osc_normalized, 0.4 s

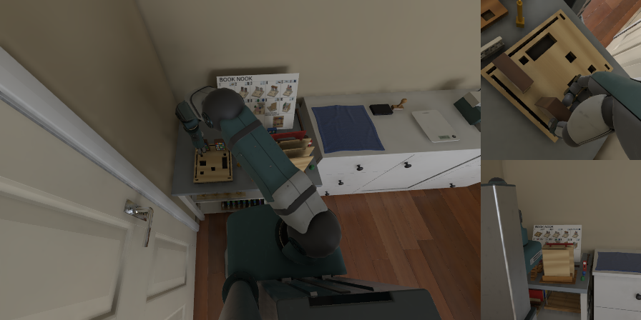R 560 332 863, 57 1 -82, -82 -7 -57, 14, tips 18 45 120, 23 73 100, 5 75 105. Base. Head -3 61. Camera 5 169 1651, 48 -3 -88, -6 -100 0

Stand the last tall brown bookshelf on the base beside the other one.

[0.002, 0.000, -0.012, 0.000, 0.000, 0.000, 0.99, 0.000, 0.000, 0.000, 0.000, 0.000, 0.000, 0.000, 0.000, 0.000, 0.000, 0.000, 0.000, 0.000, 0.000]
